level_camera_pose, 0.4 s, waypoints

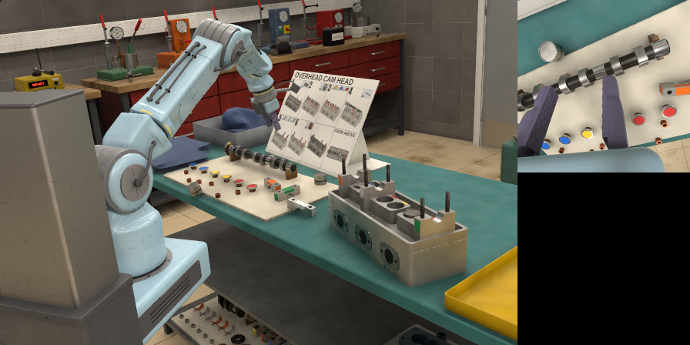R 18 380 1562, 25 96 13, 44 1 -90, 47. Base. Camera 535, -3 32 95, 100 9 0
R504595640525596513544501410047 B500500500

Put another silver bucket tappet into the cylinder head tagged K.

R500618660526595520561500420047
